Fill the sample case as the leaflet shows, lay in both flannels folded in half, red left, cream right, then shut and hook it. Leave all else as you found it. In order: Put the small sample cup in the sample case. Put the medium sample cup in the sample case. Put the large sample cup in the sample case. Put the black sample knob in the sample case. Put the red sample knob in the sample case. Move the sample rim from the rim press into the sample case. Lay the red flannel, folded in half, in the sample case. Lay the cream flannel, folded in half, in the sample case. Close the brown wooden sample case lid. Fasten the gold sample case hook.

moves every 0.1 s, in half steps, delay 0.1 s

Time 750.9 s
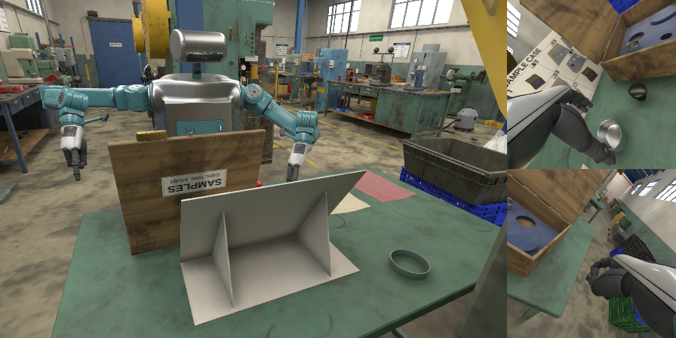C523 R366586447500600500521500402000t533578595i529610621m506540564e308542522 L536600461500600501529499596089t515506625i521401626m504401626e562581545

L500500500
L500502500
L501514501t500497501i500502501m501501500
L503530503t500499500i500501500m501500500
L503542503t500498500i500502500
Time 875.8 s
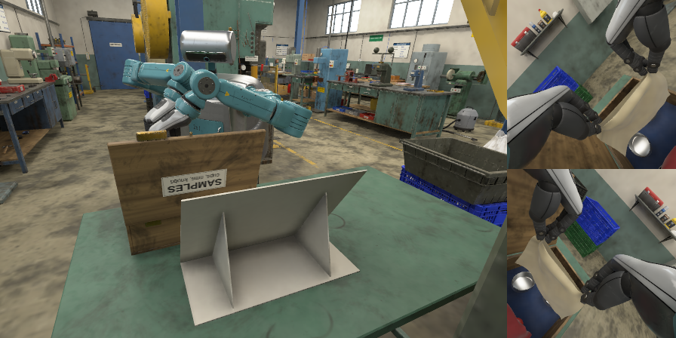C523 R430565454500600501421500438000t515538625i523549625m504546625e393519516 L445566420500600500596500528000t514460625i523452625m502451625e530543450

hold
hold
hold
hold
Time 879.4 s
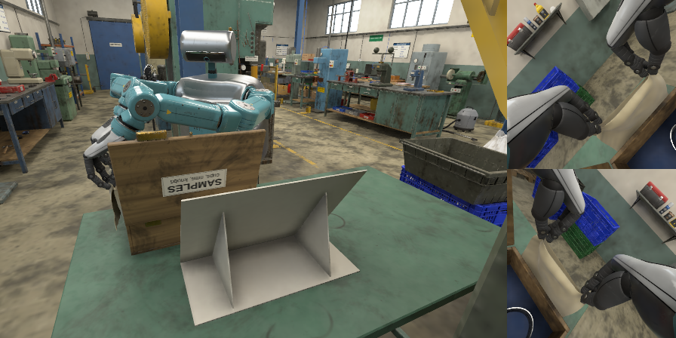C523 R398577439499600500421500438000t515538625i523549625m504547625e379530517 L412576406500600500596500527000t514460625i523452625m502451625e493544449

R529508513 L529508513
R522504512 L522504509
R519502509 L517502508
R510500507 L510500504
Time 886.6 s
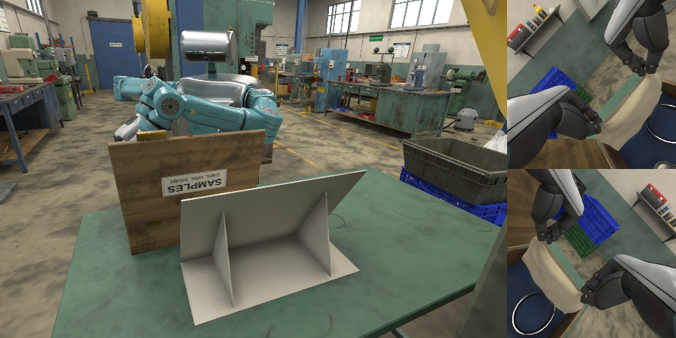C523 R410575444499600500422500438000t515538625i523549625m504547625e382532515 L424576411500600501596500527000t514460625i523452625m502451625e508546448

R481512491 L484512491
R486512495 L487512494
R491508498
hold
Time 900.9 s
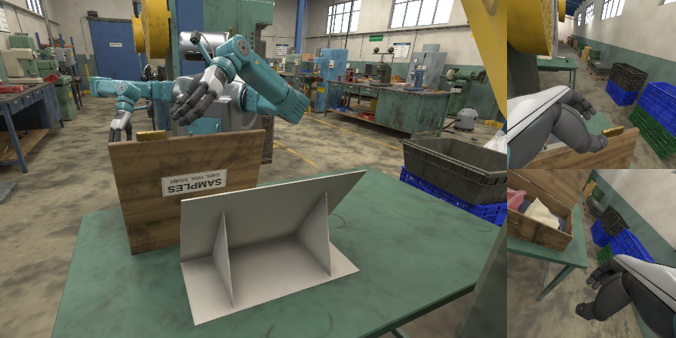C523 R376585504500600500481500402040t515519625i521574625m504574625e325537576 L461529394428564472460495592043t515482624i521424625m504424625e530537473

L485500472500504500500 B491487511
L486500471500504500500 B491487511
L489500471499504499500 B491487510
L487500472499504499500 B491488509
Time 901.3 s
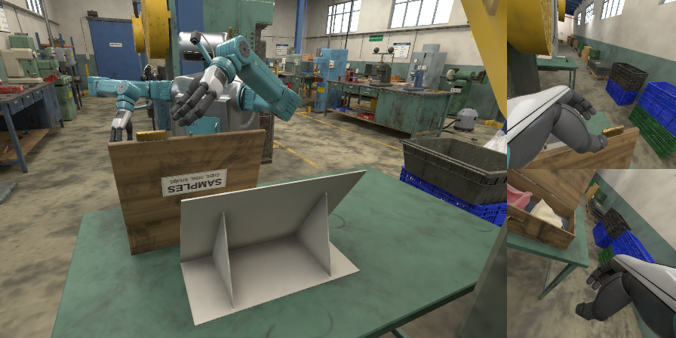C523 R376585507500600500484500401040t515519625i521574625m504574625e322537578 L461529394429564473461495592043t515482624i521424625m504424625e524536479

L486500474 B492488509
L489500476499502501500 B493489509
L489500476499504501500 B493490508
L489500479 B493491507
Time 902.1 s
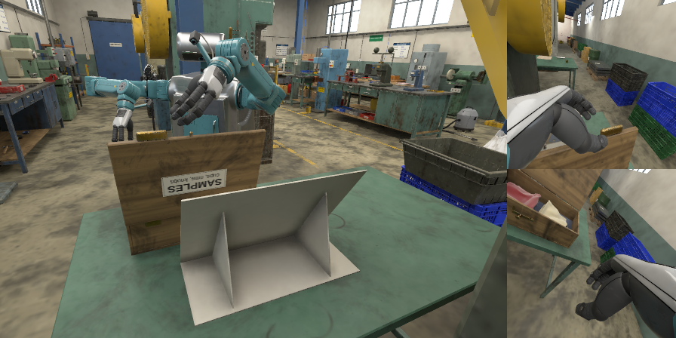C523 R374585512500600500488500401040t515519625i521574625m504574625e318537581 L460529394428564472460496592043t515482624i521424625m504424625e513533488

L498500493 B498497502
L498500496 B499498501
hold
hold
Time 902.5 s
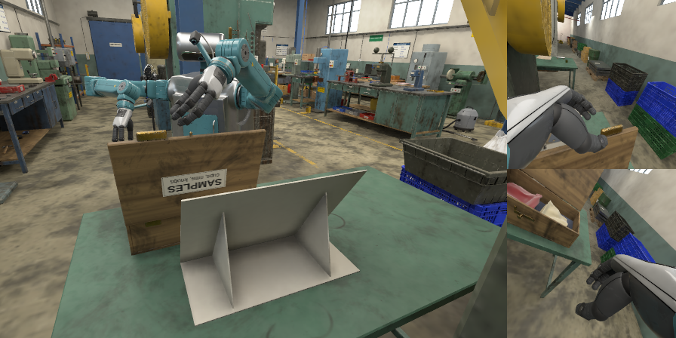C523 R374585513500600500489500401040t515519625i521574625m504574625e317538581 L460529394428564472461496592043t515482624i521424625m504424625e511532490

hold
L493506496t500499500i500502500m500502500
L484514494t500495500m500501500
L477520490t500498500m500502500
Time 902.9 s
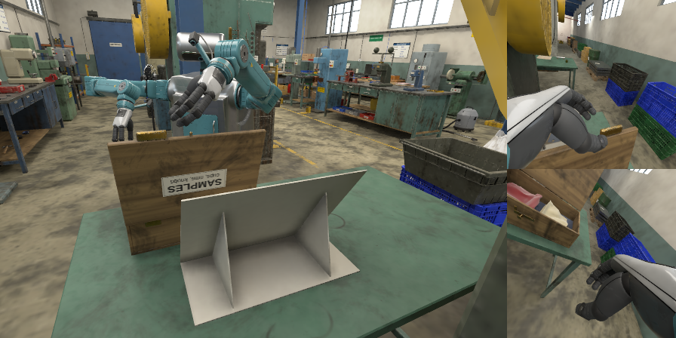C523 R374585513500600500489500401040t515519625i521574625m504574625e317537581 L459529394428564472461496592042t515482624i521424625m504425625e510532489

L474524487t500496500i500504500m500504500
L474524487t500497500i500504500
L473522489499498499500t500496500i500504500m500504500
L477520490i500504500m500504500
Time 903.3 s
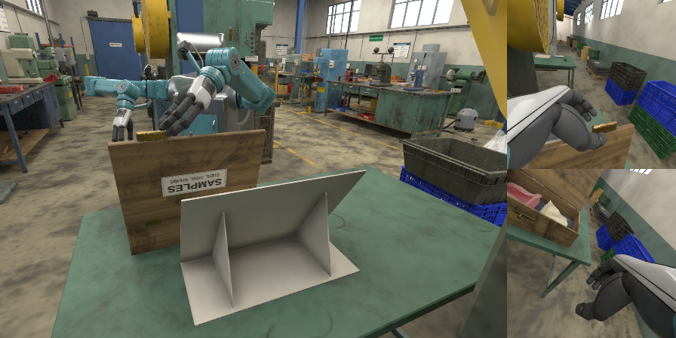C523 R374585513500600500489500401040t515519625i521574625m504574625e317538581 L453535391429564472460496592033t516477624i521429625m504429625e504533489

L481518491t500496500m500501500
L484514494t500489498i500507499m500503499
L488512495t499501500i500499500m500499500
Lt500493498i500505499m500503499
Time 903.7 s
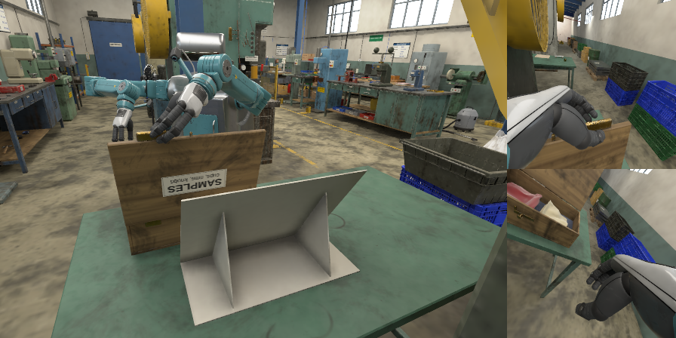C523 R374585513500600500489500401040t515519625i521574625m504574625e317537581 L449538390429564472460496592022t516470623i521434625m504432624e501534488

L499502499t500504501i500498501m500501501
Lt500497500i500503500m500501500
Lt501490498i500506499m500502500
Lt500500501i500502500m500502500
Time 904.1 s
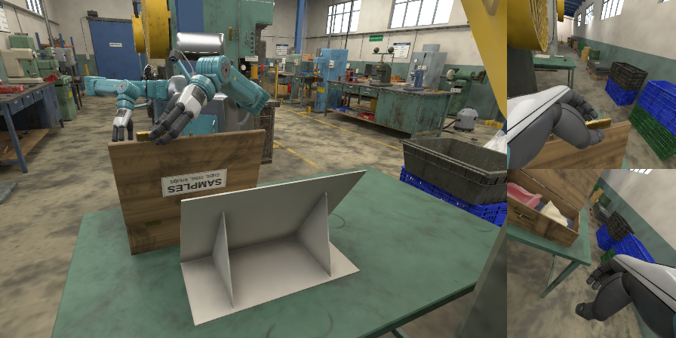C523 R374585513500600500489500401040t515519625i521574625m504574625e317537581 L449538389429564472460496592022t515471624i521434625m504432625e500534488

Lt500499501i500503501m500504501
Lt499501502i500502501m500504501
Li500504500m500504500
Lt500496500i500506500m500506500
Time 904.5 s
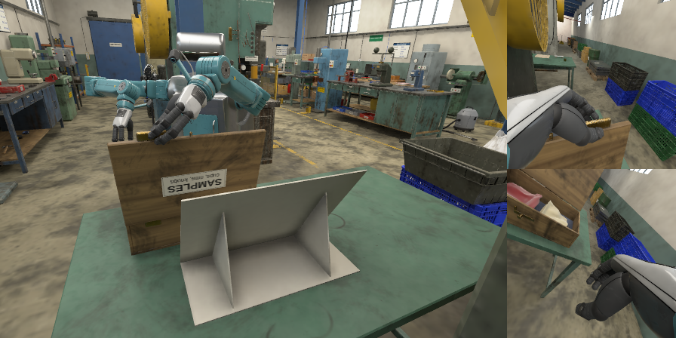C523 R374585513500600500489500401040t515519625i521574625m504574625e317538581 L449538389429564472460496592015t515468624i521439626m504437626e500534488

Lt500495500i500505500m500506500
Lt500495500i500500499m500505500
Lt500495500i500499500m500506500
Lt500500499m500506500
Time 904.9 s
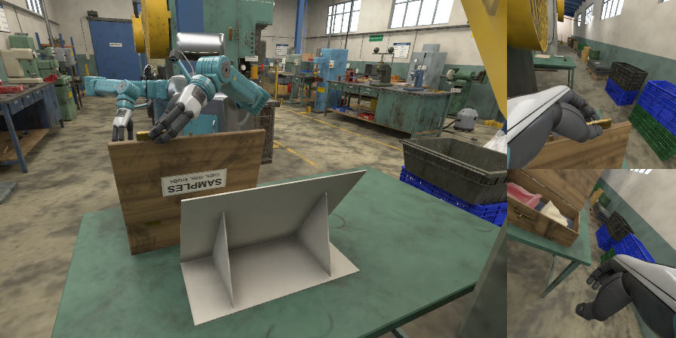C523 R374585513500600500489500401040t515519625i521574625m504574625e317538581 L449538389429564471460496592006t515463625i521441626m504443626e500534488

Lt500498499i500502499m500501499
Lt500494498i500505498m500502498
Lm500500498
Lt500493498m500502499
L499500501
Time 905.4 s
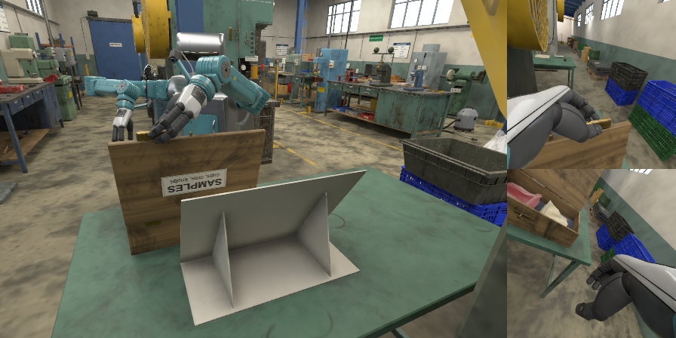C523 R374585513500600500489500401040t515519625i521574625m504574625e317538581 L449538389429564472460496592005t515462624i521441625m504443625e500534488

L497498506i499504499
L496496513496502499500
L493494523494502497500t501494498
L487492532493500496500m500503498
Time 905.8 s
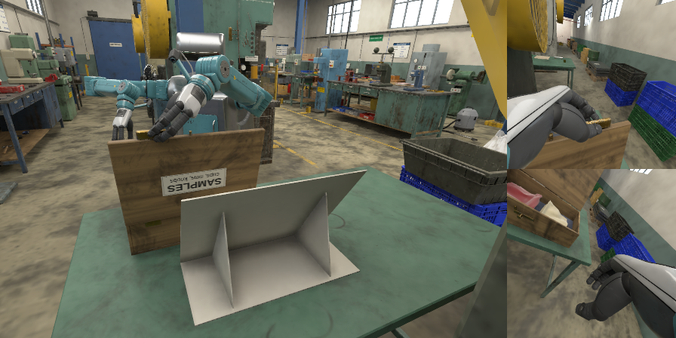C523 R374585513500600500489500401040t515519625i521574625m504574625e317538581 L448538391429564471461498592004t515462624i521441625m504443626e502535488

L484492542490500496500i500505498
L480494549488500495500t500493498
L480496552487500494500
L481500550487500494500i500504499
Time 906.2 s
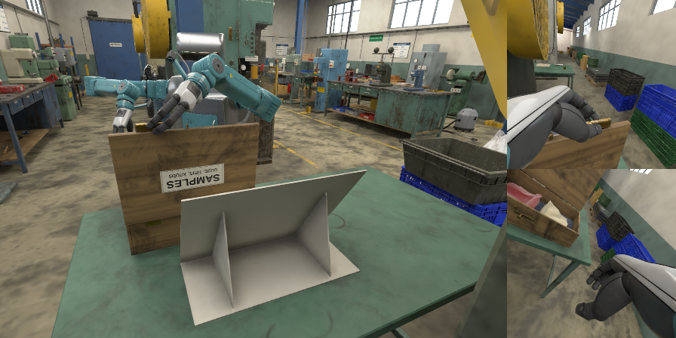C523 R374585513500600500489500401040t515519625i521574625m504574625e317538581 L444536400432564465460507591004t515462624i521442625m504443625e511539489

L481504550488502495500t501492498i500505499m501504499e530512506
L481506550488502495500t501491497e527508506
L481510548488500495500e520508505
L481510548490500493500t500491497m500505498
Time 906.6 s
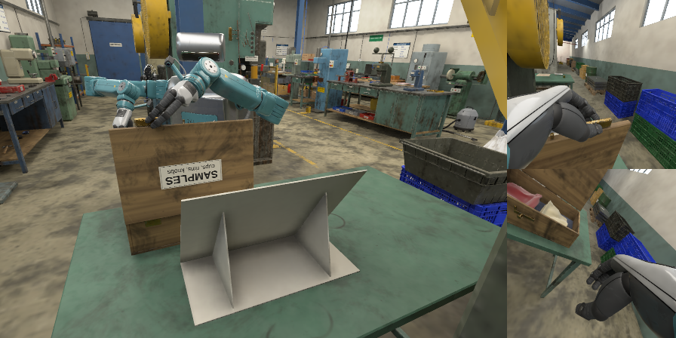C523 R374585513500600500489500401040t515519625i521574625m504574625e317538581 L440536411434563459461518590004t516462624i521443625m505443626e517542490

L479512546490500493500
L479516546490500493500
L481518548488500495500
L481522548488500495500
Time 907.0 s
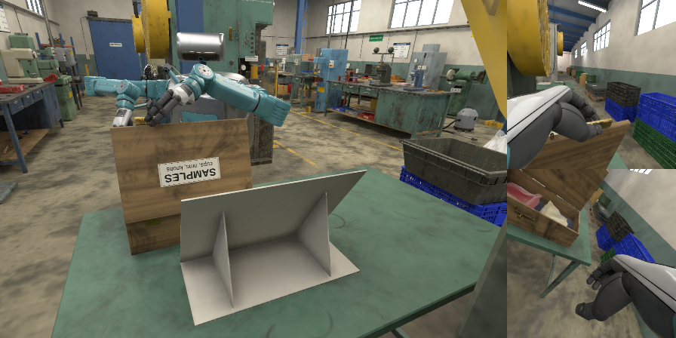C523 R374585513500600500489500401040t515519625i521574625m504574625e317537581 L436538421437561453462528588004t515462625i521443625m505443626e520545491

L481526545490500493500i500502499
L482530543490500493500
L484532542490500493500
L483532539490500493500
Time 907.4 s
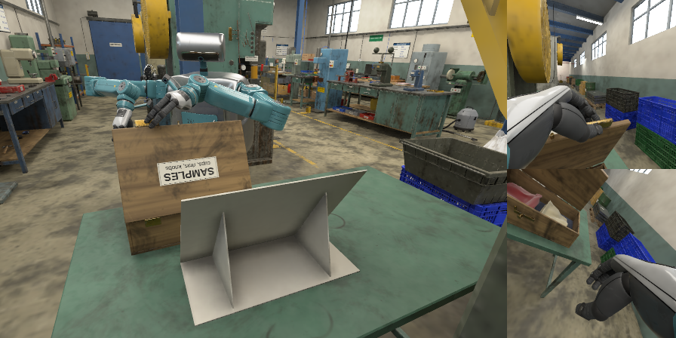C523 R374585513500600500489500401040t515519625i521574625m504574625e317537581 L431543431439559447463538585005t516463625i521444624m504442626e520548491

L486530533490500493500e497510500
L488526525491498495500
L492520517494498497500
L495518512497500497500
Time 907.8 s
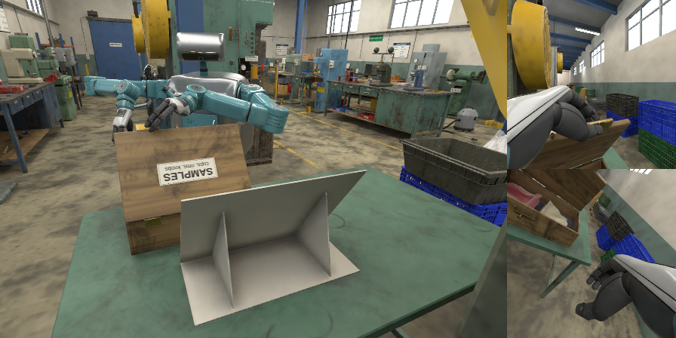C523 R374585513500600500489500401040t515519625i521574625m504574625e317537581 L428548439441557443465546582005t516463625i521444624m504442626e519551491

L499512504i499500500m500506497
hold
hold
hold
L500508497500498497500t500495499m500503499
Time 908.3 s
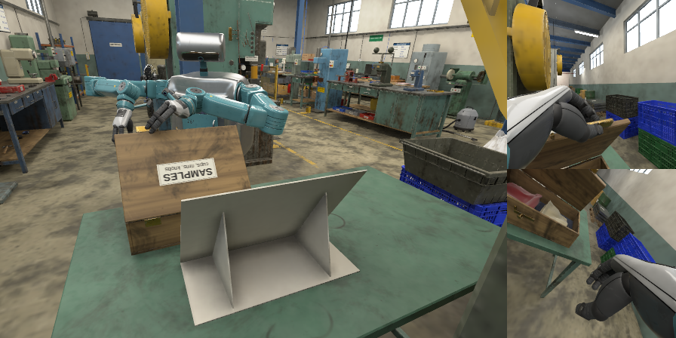C523 R374585513500600500489500401040t515519625i521574625m504574625e317537581 L428549440441556442465547581006t516463625i521444624m504442625e519552491

L496514502497496497500t500501500m500501500
L493522507496496496500i500499500m500499500
L491524513493498496500t500501500i500498500m500498500
L487526520491500495500t500501499i500497500m500497500
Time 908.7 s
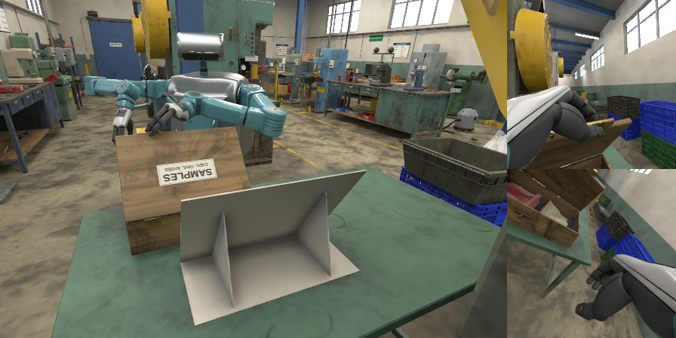C523 R374585513500600500489500401040t515519625i521574625m504574625e317537581 L427552442443556440465550579009t516466625i520444624m504441626e517554491

L486530525490500496500t500501499i500496500m500496500
L487534526488500495500t500505499i500494501m500495500
L487536526488500495500t500504499m500497500e489518501
L487538526488500495500e486516501
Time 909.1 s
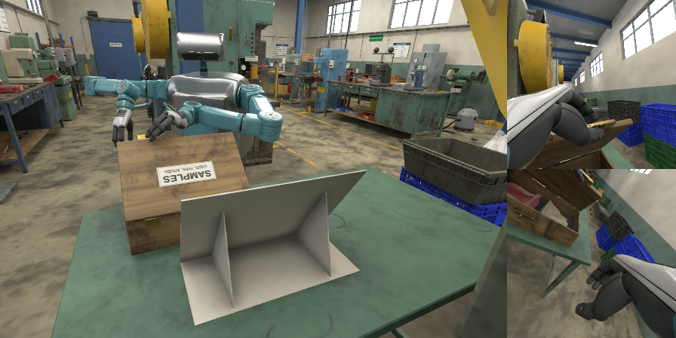C523 R374585513500600500489500401040t515519625i521574625m504574625e317537581 L424559447445553435467558575019t516471625i520439625m504436626e515558491

L487540526488500495500
L488542525488500495500t500498499i501499500
L488544525488500495500t500497499
L491544524488500495500t500496499
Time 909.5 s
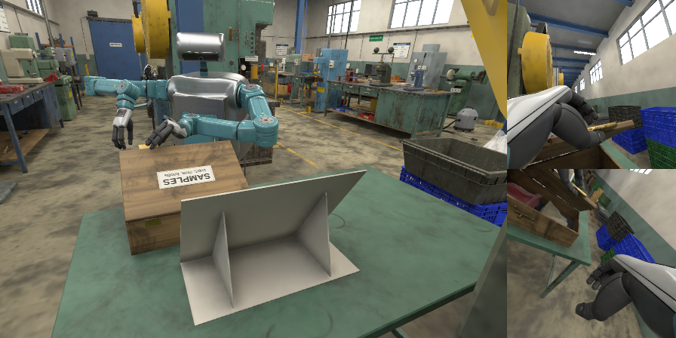C523 R374585513500600500489500401040t515519625i521574625m504574625e317537581 L422568453447549431469565570024t515475624i521436625m504436626e512563491

L493546523488500495500t500495499e487522505
L492546520488500495500t501494500
L492544517488500495500
L492544515490500493500t501494500
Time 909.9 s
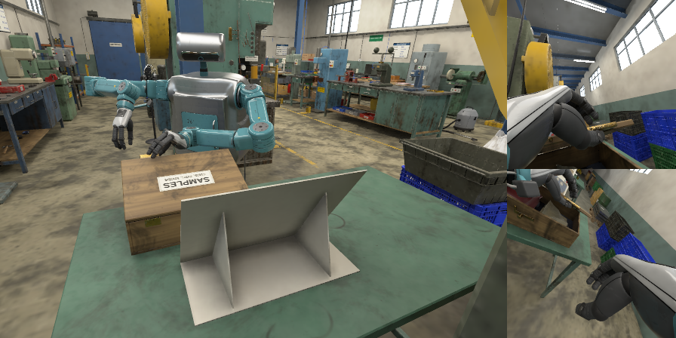C523 R374585513500600500489500401040t515519625i521574625m504574625e317537581 L420577457449544427472572563022t515473624i521436625m504436626e509569493

L494544513488500495500
L496540510488500495500t501495499
L496536507491500495500e490514505
L497530506493500496500e492508503
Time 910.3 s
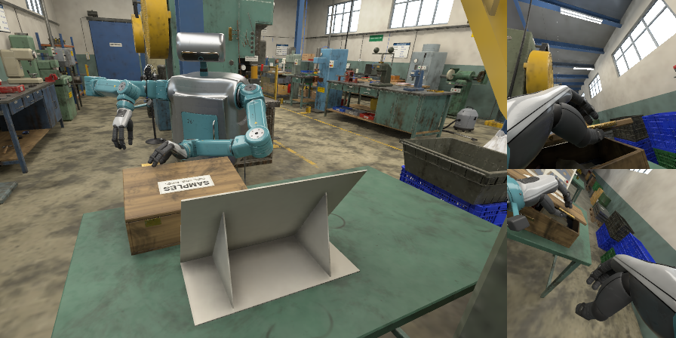C523 R374585513500600500489500401040t515519625i521574625m504574625e317537581 L419586459450540423475578557020t515471625i521436625m504436626e507574495

L499520504
L499512501499500499500
L500504500
hold
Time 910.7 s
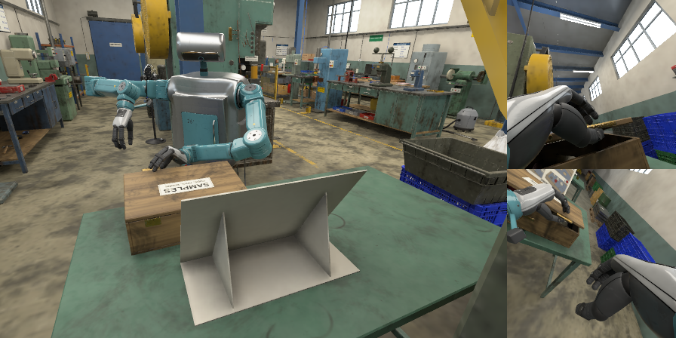C523 R374585513500600500489500401040t515519625i521574625m504574625e317537581 L418590460451539422476580555019t515470624i521436625m504436626e506576496

hold
L497502503497502500500t500498499
L496506504
L496512504496502499500
L499516504496500499500t501498500
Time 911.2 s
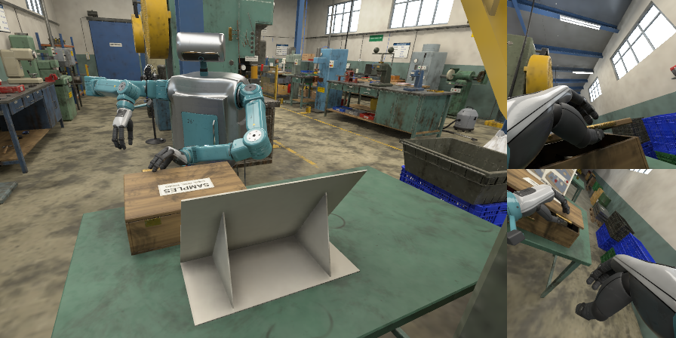C523 R374585513500600500489500401040t515519625i521574625m504574625e317537581 L418591461450538422477581554019t514470624i521436625m504436626e505577496

L499516504496500499500t502498500
L499516501496500499500
L499514501
L499514501499500499500
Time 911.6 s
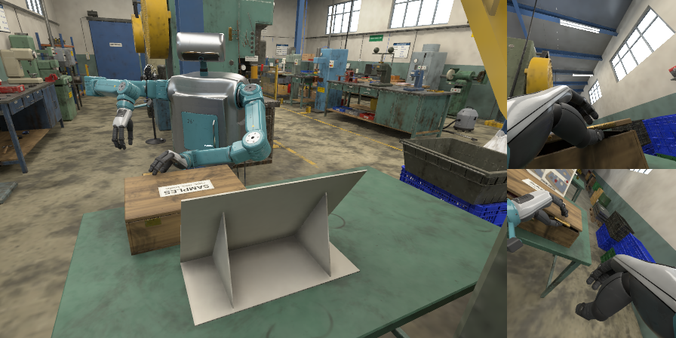C523 R374585513500600500489500401040t515519625i521574625m504574625e317537581 L418595461451535420478583551020t514471624i521436625m504436626e504579497

L500512503497500497500t503497500
L500510503
L500506503497500500500
L499506501
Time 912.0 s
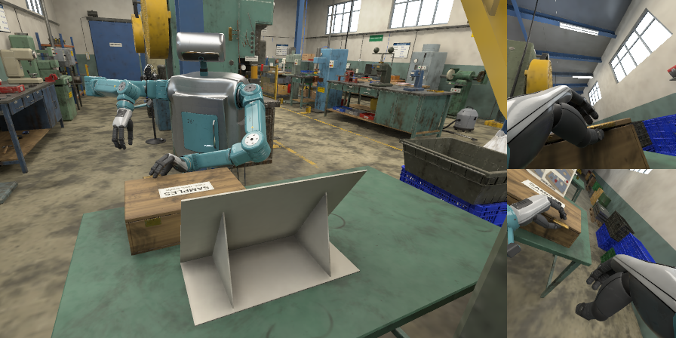C523 R374585513500600500489500401040t515519625i521574625m504574625e317537581 L418597461451535420479584549019t515470625i521436625m504436626e504580498

L499506501499500499500
L499506501
L500506500t501499499
L500506500499500499500t500501499
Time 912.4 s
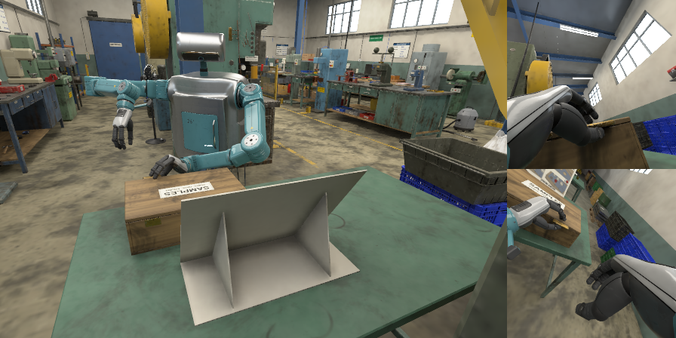C523 R374585513500600500489500401040t515519625i521574625m504574625e317537581 L418598462451534419479585548018t517469624i521436625m504435626e504581498

L500506500t499502500e496498496
L500506500m499502499e496498496
Le499498499
Lt499501500m499504498
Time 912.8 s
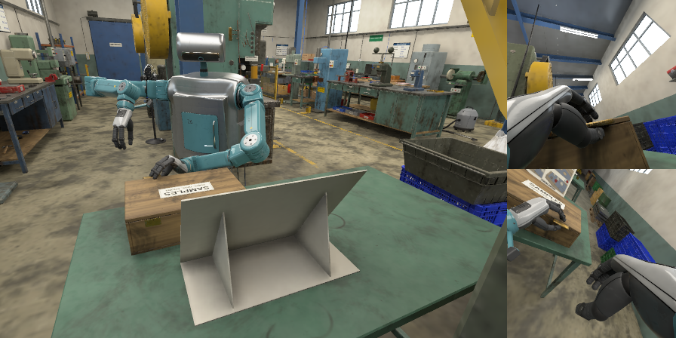C523 R374585513500600500489500401040t515519625i521574625m504574625e317538581 L418598462451533419479586547020t516470624i521436625m504433626e503581497

Lm500505498
hold
Lt500504500i500496500m500502498
L503500503t500509500i500491500m500496498
L505498510t500514500i500486500m500488498
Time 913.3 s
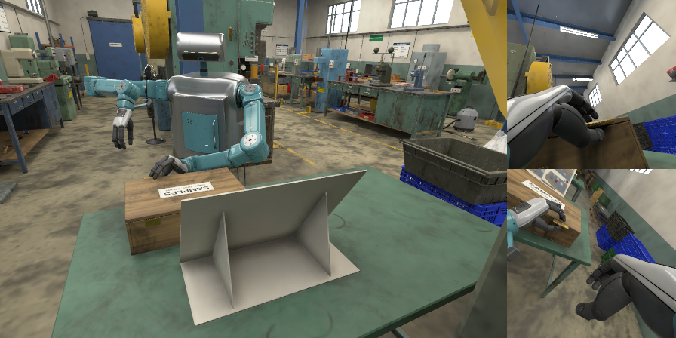C523 R374585513500600500489500401040t515519625i521574625m504574625e317538581 L417598462451533419479586547022t515471624i521435625m504433626e503580497

L508498515497500500500t500517500i500483500m500481499
L514498518t500518500i500482500m500480501
L518500516497500497500t500519500i500481500m500481501
L521502516t500518500i500482500m500483501
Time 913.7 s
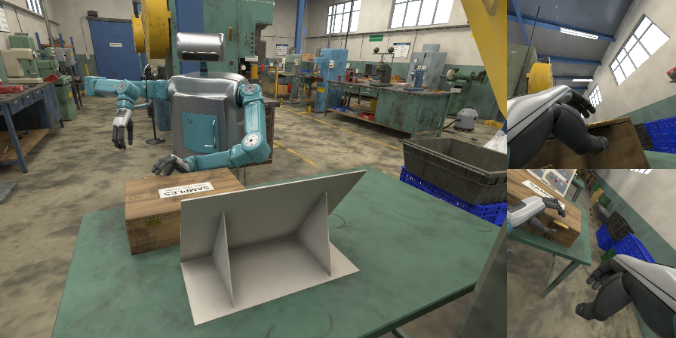C523 R374585513500600500489500401040t515519625i521574625m504574625e317538581 L419598465451532419480586547057t515489624i522417625m504416624e504581498

L520504513496498499500t500518498i499486499m500484500
L520504513i499492499
L522504512497500500500i500494499
L523506510499500499500
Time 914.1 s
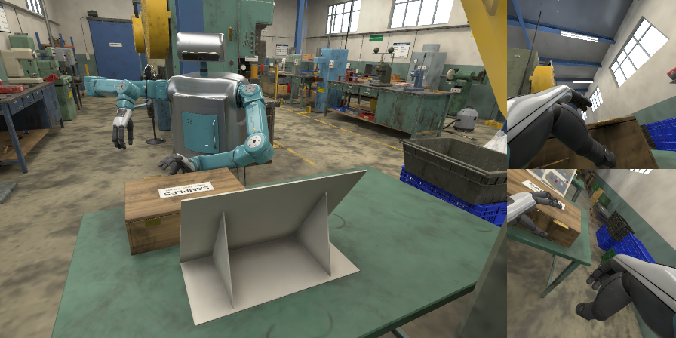C523 R374585513500600500489500401040t515519625i521574625m504574625e317538581 L424599468452531418480587544096t515510623i521398625m504396625e508582499

L522506509497500497500t500501500e523508510
L522506509e526512513
L522506509497500500500e523512513
L522504509497500500500e523510513
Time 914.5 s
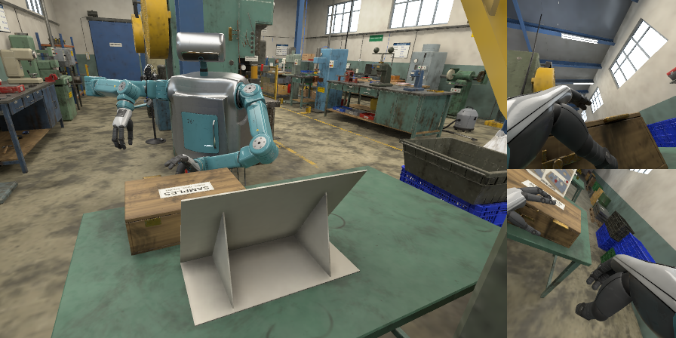C523 R374585513500600500489500401040t515519625i521574625m504574625e317538581 L429600470453530417482588543096t515513623i521394624m504394625e514584501

L522504509e523510513
L523506507499500499500e525508512
L523504507
L523502507497500500500
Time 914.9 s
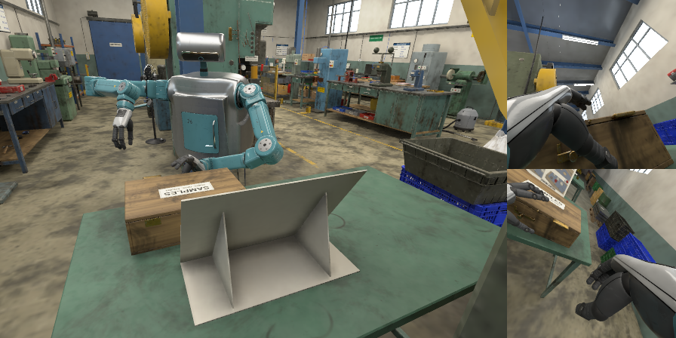C523 R374585513500600500489500401040t515519625i521574625m504574625e317538581 L434601472453529417482589542096t515512623i521394624m504394625e519585503

L522502509
L522502509
L524502509
L524502509
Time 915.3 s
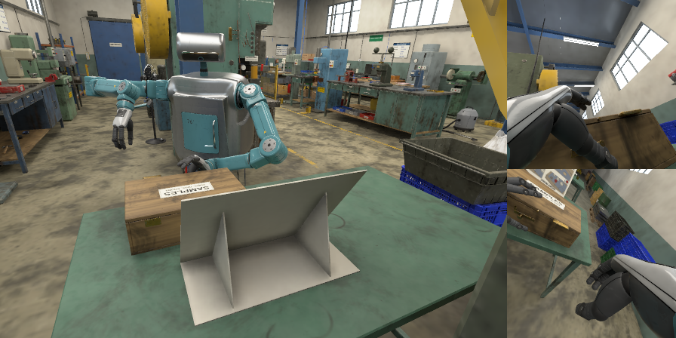C523 R374585513500600500489500401040t515519625i521574625m504574625e317538581 L439601473453528417482590541096t515512623i521394624m504394625e523585505

L524502506499500499500
L524500503
L524500497
L521498492
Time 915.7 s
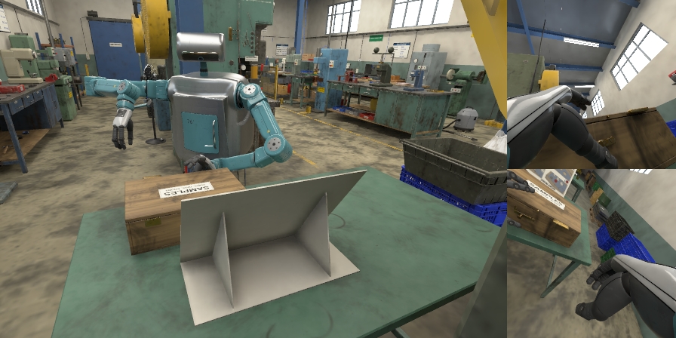C523 R374585513500600500489500401040t515519625i521574625m504574625e317538581 L443601474453528416482590540096t515512623i521394624m504394625e527584506

L518498489
L512498490
L508498488
L505498488
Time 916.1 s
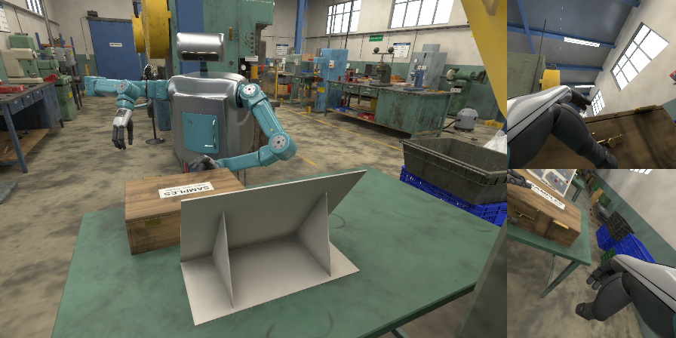C523 R374585513500600500489500401040t515519625i521574625m504574625e317538581 L447601473453528417482590540096t515512623i521394624m504394625e531582506

L504498493
hold
hold
hold
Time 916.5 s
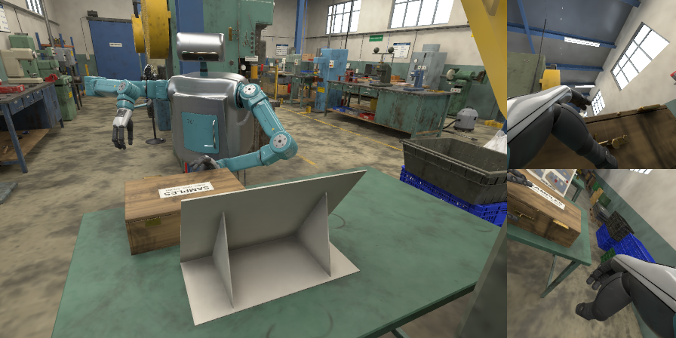C523 R374585513500600500489500401040t515519625i521574625m504574625e317538581 L448601471453528416482590540096t515512623i521394624m504394625e532581506

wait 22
L500498500
L497494500
L496490499
L499488499e498490493
L501488501
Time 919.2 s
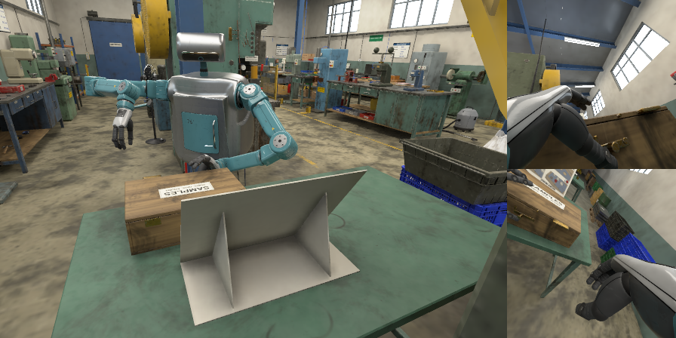C523 R374585513500600500489500401040t515519625i521574625m504574625e317538581 L448600471453528416482590540096t515512623i521394624m504394625e531581506

L501490501
L500490500
L501488499
L500488500
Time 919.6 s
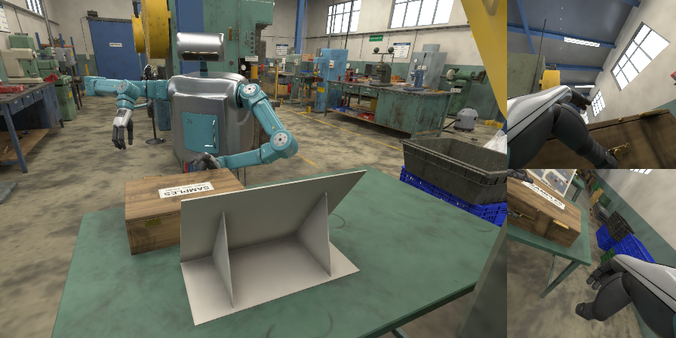C523 R374585513500600500489500401040t515519625i521574625m504574625e317538581 L448597471453528416483590540096t514514622i521394624m504394625e532579505

L499490499t501498501
L497490497
L499490499t502497501
L499488499t503496501
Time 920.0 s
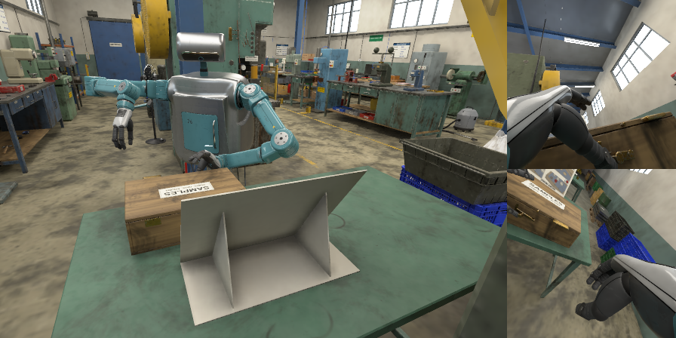C523 R374585513500600500489500401040t515519625i521574625m504574625e317538581 L448595471453528416483590540096t514515622i521394624m504394625e532578505

L497490497t503495501
L494490497
L494492497
L494492497
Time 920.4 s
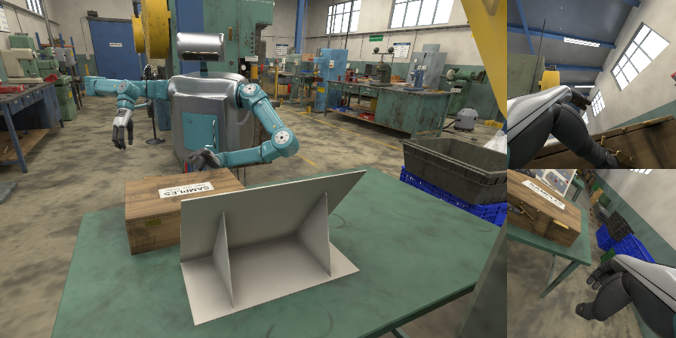C523 R374585513500600500489500401040t515519625i521574625m504574625e317537581 L447593471453528417483590540096t515512623i521394624m504394625e533578505

L494492497t502499500
L493492496t502499500
L493494496t502499500
L494494497t502498500
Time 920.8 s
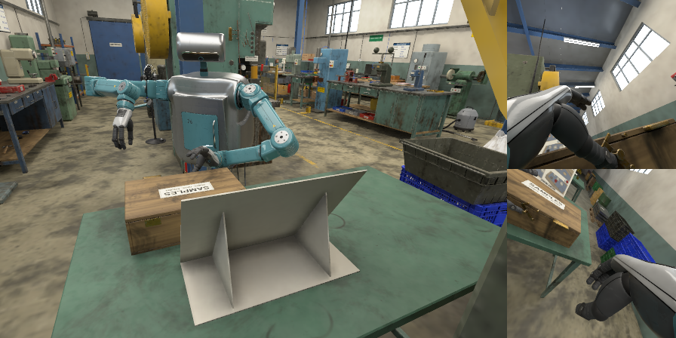C523 R374585513500600500489500401040t515519625i521574625m504574625e317538581 L446591470453528417483590540096t516510623i521394624m504394625e532577504

L494494497
L493494496
L491494495t500499500
L493494496
